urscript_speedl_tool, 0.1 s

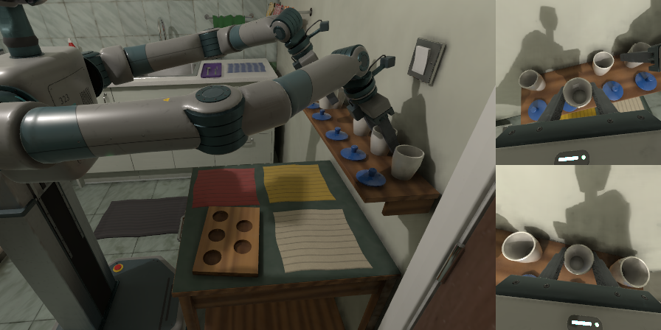R 371 352 653, 58 81 10, 16 0 -99, 60. L 263 295 855, 60 80 -2, -3 0 -100, 60. Base. Camera 1437, -1 54 84, 100 2 0

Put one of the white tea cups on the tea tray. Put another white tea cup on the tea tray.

speedl(in_tool([0.000, 0.000, 0.000, 0.00, 0.00, 0.00]), a=5) # right
rq_move(144) # right
speedl(in_tool([-0.167, 0.088, -0.107, -0.02, -0.02, 0.06]), a=5) # left
rq_move(144) # left
set_base([0.000, 0.000, 0.00])
